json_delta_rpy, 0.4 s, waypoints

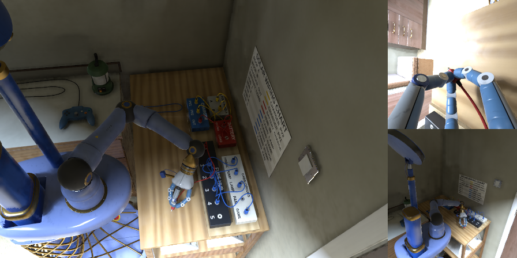R 395 -62 842, -41 -59 -70, 40 57 -72, 5, tips 0 -5 142, 12 5 144, -12 5 144. Base. Camera 350 -536 2098, 12 55 -83, 99 -15 4

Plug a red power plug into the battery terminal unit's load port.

{"arm": {"position": {"x": 5.9, "y": 5.2, "z": 30.2}, "rotation": {"roll": 2.5, "pitch": -0.1, "yaw": 0.5}, "grip": 0.01, "thumb": {"thumb_x": 0.0, "thumb_y": 9.0, "thumb_z": -5.0}, "index": {"index_x": -23.0, "index_y": -8.0, "index_z": -15.0}, "middle": {"middle_x": 23.0, "middle_y": -8.0, "middle_z": -15.0}}, "base": {"forward": 0.1, "left": 0.1, "turn_left": 0.0}}
